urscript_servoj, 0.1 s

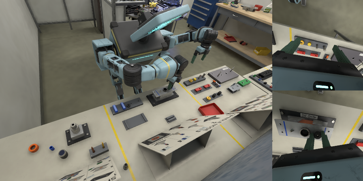R joints 132 -4 -89 89 -78 90 -108, 409 109 92, 0 0 -100, -36 93 0, 24. L joints 130 98 -70 128 109 -114 35, 299 454 161, 0 -1 -100, -1 100 -1, 110. Torso joints 357. Base. Camera 844 -456 734, -57 37 -73, 46 88 8
servoj([2.3034, -0.0680, -1.5573, 1.5540, -1.3696, 1.5722, -1.8909]) # right
rq_move(200) # right
servoj([2.2744, 1.7112, -1.2153, 2.2330, 1.9005, -1.9824, 0.6033]) # left
rq_move(0) # left
set_torso([0.357])
set_base([0.000, 0.000, 0.0000])

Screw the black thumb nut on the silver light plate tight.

servoj([2.3387, -0.0678, -1.5918, 1.5554, -1.3353, 1.5355, -1.3917]) # right
rq_move(221) # right
servoj([2.2755, 1.7111, -1.2149, 2.2324, 1.9006, -1.9831, 0.6030]) # left
set_base([0.000, 0.000, -0.0001])
